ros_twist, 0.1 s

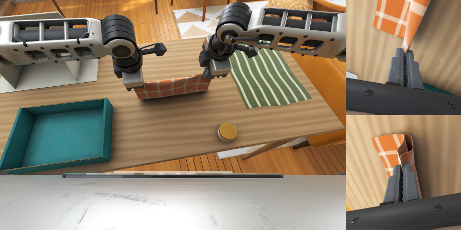R 467 -118 124, 24 4 -97, -95 -18 -24, 2. L 424 114 124, 23 4 -97, -95 -18 -24, 2. Base. Head 0 63. Camera 103 0 523, 45 0 -89, 0 -100 0

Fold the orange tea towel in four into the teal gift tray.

right_twist: {linear: {x: -0.067, y: -0.014, z: -0.064}, angular: {x: 0.03, y: -0.15, z: 0.00}}
right_gripper: {position: 0.000}
left_twist: {linear: {x: -0.067, y: -0.009, z: -0.061}, angular: {x: 0.04, y: -0.15, z: 0.00}}
left_gripper: {position: 0.000}
cmd_vel: {linear: {x: 0.000, y: 0.000}, angular: {z: 0.00}}
head: {pan: 0.00, tilt: 0.00}
